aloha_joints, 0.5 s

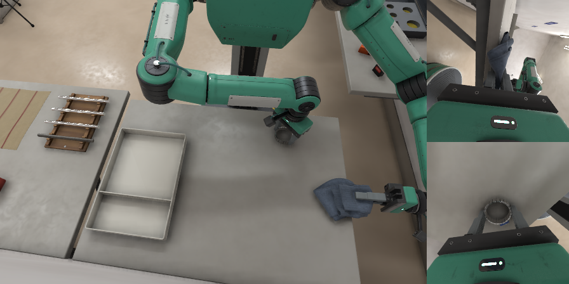R joints 87 -1 -97 97 -94 84 -37, 440 144 816, 0 -1 -100, -71 -71 1, 58. L joints 41 51 -40 63 141 -88 -6, 625 361 812, 0 -99 -17, 0 -17 99, 11. Torso joints 530. Base. Camera 864 -13 1514, -46 -10 -88, -15 99 -3
[0.712, 0.882, -0.694, 1.098, 2.459, -1.542, -0.107, 0.10, 1.521, -0.016, -1.687, 1.689, -1.633, 1.466, -0.644, 0.53, 0.530, 0.000, 0.000, 0.000]

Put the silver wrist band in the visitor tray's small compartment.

[0.789, 0.961, -0.724, 1.257, 2.371, -1.474, 0.046, 0.05, 1.542, -0.007, -1.665, 1.704, -1.608, 1.485, -0.661, 0.50, 0.530, 0.000, 0.000, 0.000]
